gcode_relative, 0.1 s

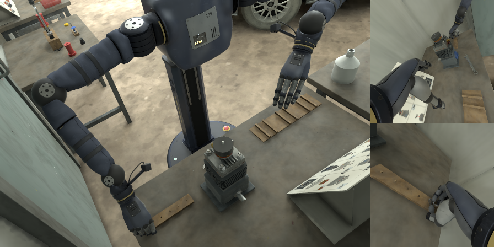R 453 -494 6, 5 0 -100, 100 2 5, 4, tips 17 32 106, 18 59 108, 7 43 74, -10 40 67, -21 39 60. L 440 75 248, 3 -19 -98, -47 87 -18, 96, tips 15 14 122, 21 -109 123, 4 -109 124, -13 -109 121, -28 -107 100. Base. Camera 896 -456 894, -63 25 -74, 52 84 -16

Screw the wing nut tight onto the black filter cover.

T1 G91 G1 X0.0 Y0.0 Z0.0 A0.0 B0.0 C0.0 S3.1
T1 M100 (thumb) 0.3 -2.0 0.1
T1 M100 (index) 0.0 3.0 0.2
